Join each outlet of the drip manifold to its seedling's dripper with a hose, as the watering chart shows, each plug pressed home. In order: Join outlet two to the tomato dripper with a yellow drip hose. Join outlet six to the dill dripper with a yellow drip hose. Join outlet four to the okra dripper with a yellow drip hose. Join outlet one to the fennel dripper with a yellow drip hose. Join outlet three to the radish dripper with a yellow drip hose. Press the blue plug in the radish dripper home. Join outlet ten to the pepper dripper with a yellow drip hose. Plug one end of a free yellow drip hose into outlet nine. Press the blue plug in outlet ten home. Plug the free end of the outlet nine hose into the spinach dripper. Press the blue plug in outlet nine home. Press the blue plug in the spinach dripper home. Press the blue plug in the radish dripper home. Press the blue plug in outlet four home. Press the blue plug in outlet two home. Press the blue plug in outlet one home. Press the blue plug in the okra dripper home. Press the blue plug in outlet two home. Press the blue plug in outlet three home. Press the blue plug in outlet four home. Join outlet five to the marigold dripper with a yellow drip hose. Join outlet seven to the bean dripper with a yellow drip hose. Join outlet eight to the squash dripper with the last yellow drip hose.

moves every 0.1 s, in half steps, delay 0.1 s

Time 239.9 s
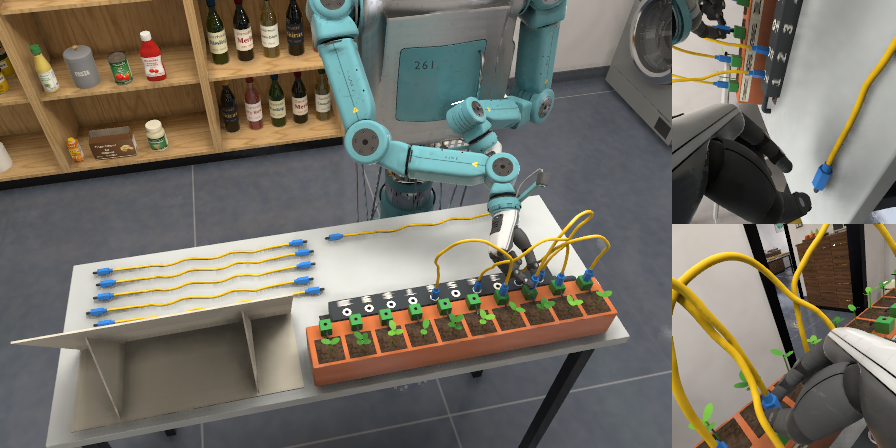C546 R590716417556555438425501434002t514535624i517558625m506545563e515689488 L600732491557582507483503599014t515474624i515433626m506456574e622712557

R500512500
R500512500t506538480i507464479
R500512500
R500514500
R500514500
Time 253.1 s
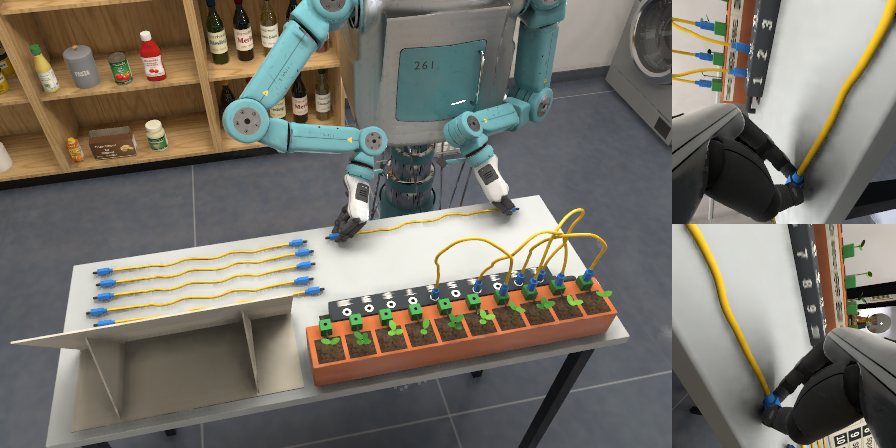C546 R497741470444582486522498402001t515535624i516558625m506545562e449679495 L599741490557582507483503598001t513465624i517443626m506455562e622712559

hold
R502490498 L502492500t511463481i507536479
R503476495 L502478498
R504464491e500486488 L499464492t510466483i507534481
R508460486498502498500e501484486 L495458485t506472488i505527487m500500499
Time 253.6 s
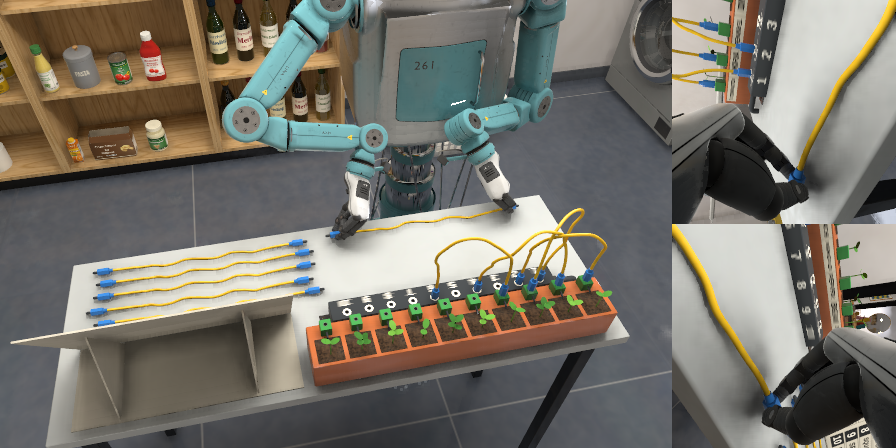C546 R498735469445582486521497402001t515535624i516558625m506545562e449677494 L599736490557582508483503598002t522466624i516443625m506455562e621712558

R513460481497504493500e500484488 L493458475495494505500t502479492i504520492m500499498
R516462477495508485500 L493460465488488510500t497483494i503517493m500499499
R514468477494510479500 L493466463485484515500t495483494i501519492
R512474479493512475500 L495470462481484520500i498520491m500501501
R512480479493514473500 L495476464479482520500i503518493
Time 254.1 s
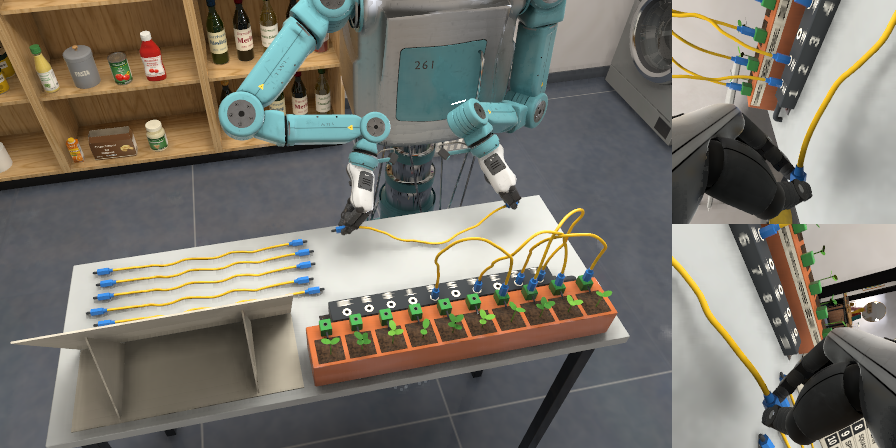C546 R502727463458590485512489401001t515535624i516558625m506545562e447674493 L597727480545589503470512595003t520466624i516443626m506455561e616712551

R512482479492514471500 L495480464477480521500e487500486
R511484482491512471500 L496484466478480522500
R509486484491512471500 L494486469478482522500
R511488484492514471500 L494488471479482520500
R511488482492514471500t506536481 L494490471479480520500t498480493i503521491m500500501
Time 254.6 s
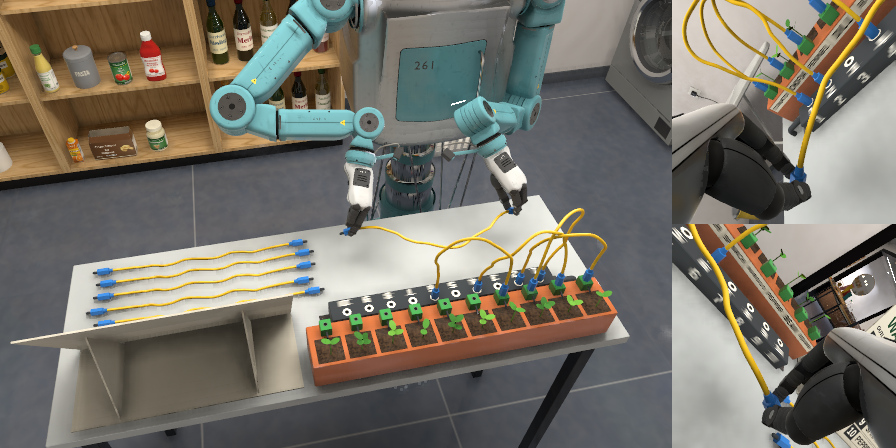C546 R506723458482597482495481402001t515536624i516558625m506545562e444672495 L595723471526596492450521584002t519466624i517442626m506455562e611711549

R511490482491514471500 L494490469478480522500t498482494i503519492
R511488482491514471500 L492492471477482521500t498480493i503521491
R511486482493512473500e493492503 L492494471479482520500t500476491i504525489e498498488
R511488482493512473500e492492501 L492498471479480520500t502472488i504528486e509496482
R513490481493512473500 L495500472478480522500t503474489i504527487e504498489
